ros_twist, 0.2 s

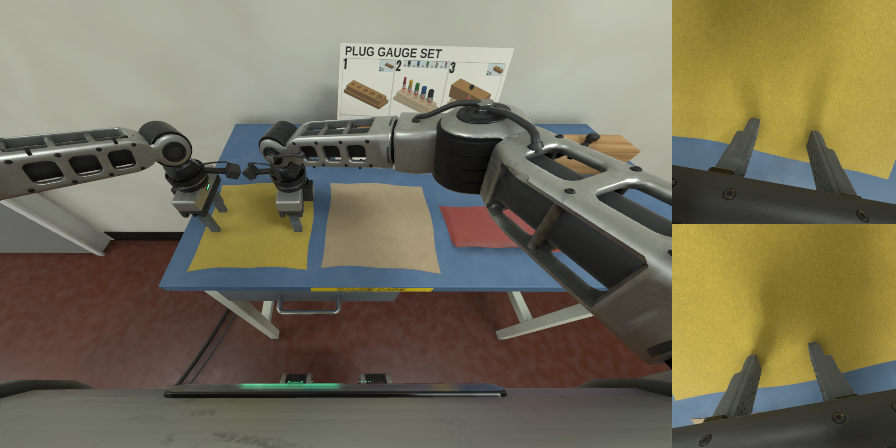R 450 92 874, 0 0 -100, 100 1 0, 50. L 448 290 877, 0 0 -100, -100 -1 0, 50. Base. Head 0 54. Camera 112 0 1317, 58 0 -81, 0 -100 0

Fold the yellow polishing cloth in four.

right_twist: {linear: {x: 0.001, y: 0.000, z: -0.013}, angular: {x: 0.00, y: 0.00, z: 0.00}}
right_gripper: {position: 0.040}
left_twist: {linear: {x: -0.001, y: 0.000, z: -0.011}, angular: {x: 0.00, y: 0.00, z: 0.00}}
left_gripper: {position: 0.040}
cmd_vel: {linear: {x: 0.000, y: 0.000}, angular: {z: 0.00}}
head: {pan: 0.00, tilt: 0.00}
